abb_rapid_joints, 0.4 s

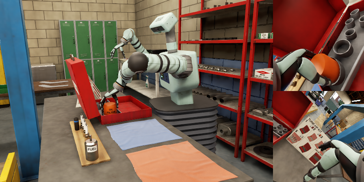R joints 4 86 55 117 -134 129 158, 349 -440 335, 0 0 -100, 100 0 0, 81, tips 13 -10 103, 18 89 104, 3 90 105. L joints 97 55 -93 126 75 -89 125, 462 99 83, 0 5 -100, -100 6 1, 74, tips 14 1 104, 17 -89 104, 3 -82 106. Torso joints 227. Base. Camera 518 1314 448, -17 -96 -22, -98 18 -3
T_ROB_R: MoveAbsJ [3.8,86.1,54.5,116.7,-134.0,129.4,158.3], vmax, fine, tool0;
T_ROB_R: g_MoveTo 80.6;
T_ROB_R: Set_thumb [12.6,-10.3,103.3];
T_ROB_R: Set_index [17.8,89.0,104.3];
T_ROB_R: Set_middle [3.4,89.5,105.3];
T_ROB_L: MoveAbsJ [97.5,54.8,-93.5,125.8,75.3,-89.4,124.6], vmax, fine, tool0;
T_ROB_L: g_MoveTo 74.4;
T_ROB_L: Set_thumb [13.5,1.1,104.2];
T_ROB_L: Set_index [17.4,-89.5,104.1];
T_ROB_L: Set_middle [2.9,-82.3,105.7];
Set_torso [227.3];
Set_base [0.0,0.0,0.0];

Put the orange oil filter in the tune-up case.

T_ROB_R: MoveAbsJ [3.7,85.5,53.9,117.1,-134.2,128.9,158.5], vmax, fine, tool0;
T_ROB_L: MoveAbsJ [98.7,55.4,-93.2,125.9,77.1,-89.3,123.9], vmax, fine, tool0;
T_ROB_L: g_MoveTo 80.6;
T_ROB_L: Set_thumb [13.5,11.6,102.7];
T_ROB_L: Set_index [17.4,-89.4,104.1];
T_ROB_L: Set_middle [2.9,-89.6,105.8];
Set_torso [231.3];
